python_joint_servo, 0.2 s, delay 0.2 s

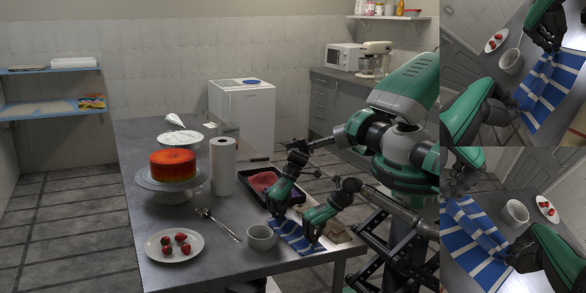R joints 71 38 -60 111 47 -79 41, 542 -58 881, 0 0 -100, 93 37 0, 0, tips 14 37 125, 20 49 125, 4 50 125, -13 47 122, -27 49 109. L joints 67 49 -55 120 50 -78 40, 516 112 889, 0 0 -100, -94 35 0, 0, tips 15 -37 125, 21 -49 125, 3 -47 126, -12 -47 122, -28 -49 109. Torso joints 189. Base. Camera 1156 1021 1594, -32 -89 -34, -94 34 -1
right.servo_j([1.238, 0.665, -1.050, 1.933, 0.818, -1.375, 0.712])
right.gripper.move(0.000)
right.move_thumb(0.014, 0.037, 0.125)
right.move_index(0.020, 0.049, 0.125)
right.move_middle(0.004, 0.050, 0.125)
right.move_ring(-0.013, 0.047, 0.122)
right.move_little(-0.027, 0.049, 0.109)
left.servo_j([1.161, 0.862, -0.959, 2.093, 0.879, -1.362, 0.690])
left.gripper.move(0.000)
left.move_thumb(0.015, -0.037, 0.125)
left.move_index(0.021, -0.049, 0.125)
left.move_middle(0.003, -0.047, 0.126)
left.move_ring(-0.012, -0.047, 0.122)
left.move_little(-0.028, -0.049, 0.109)
torso.move(0.189)
base.move(0.000, 0.000, 0.000)

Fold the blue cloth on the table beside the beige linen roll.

right.servo_j([1.275, 0.620, -1.053, 1.874, 0.899, -1.469, 0.687])
right.move_thumb(0.017, 0.057, 0.117)
right.move_index(0.020, 0.038, 0.120)
right.move_middle(0.005, 0.045, 0.123)
right.move_little(-0.028, 0.050, 0.109)
left.servo_j([1.205, 0.811, -0.969, 2.029, 0.961, -1.467, 0.662])
left.move_thumb(0.017, -0.056, 0.118)
left.move_index(0.020, -0.039, 0.121)
left.move_middle(0.005, -0.043, 0.123)
left.move_ring(-0.012, -0.048, 0.122)
left.move_little(-0.028, -0.050, 0.109)
